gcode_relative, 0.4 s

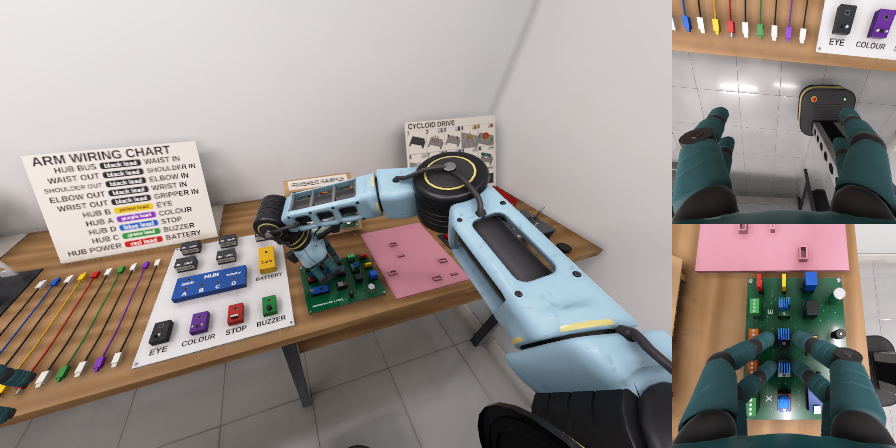R 489 -154 850, -4 -53 -85, -100 7 0, 18, tips 19 -17 131, 19 17 131, -19 16 131, -19 -16 131. L 333 360 990, 0 0 -100, 0 -100 0, 112, tips 19 66 131, 19 -66 131, -19 -66 131, -19 66 131. Base. Camera 133 -29 1303, 72 -27 -63, -35 -94 0

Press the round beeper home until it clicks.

T1 G91 G1 X-0.4 Y0.3 Z6.6 A0.0 B0.0 C0.0 S18.8
T1 M100 (thumb) 0.0 1.5 0.0
T1 M100 (index) 0.0 -1.5 -0.2
